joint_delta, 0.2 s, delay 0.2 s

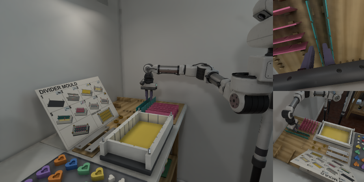R joints 67 102 -91 75 -78 92 -82, 772 -289 74, 0 0 -100, 100 1 0, 22. Torso joints 580. Base. Camera 401 711 397, 42 -88 -24, -91 -42 -3

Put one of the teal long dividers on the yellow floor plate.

R501499499501498497500500
